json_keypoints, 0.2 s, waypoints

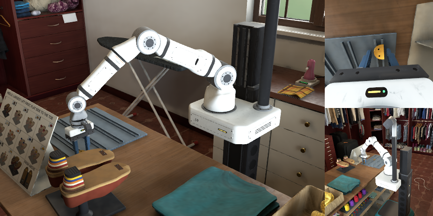R 669 -234 28, -1 0 -100, 100 0 -1, 42. Base. Camera 1305 980 806, -61 -68 -41, -74 68 -2
{"arm": {"points": [670.3, -233.6, 148.5, 638.5, -233.8, 28.8, 700.0, -233.7, 28.2]}, "base": [0.0, 0.0, 0.000]}

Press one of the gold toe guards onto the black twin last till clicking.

{"arm": {"points": [670.3, -233.9, 148.7, 638.9, -234.3, 29.0, 699.8, -234.2, 28.5]}}
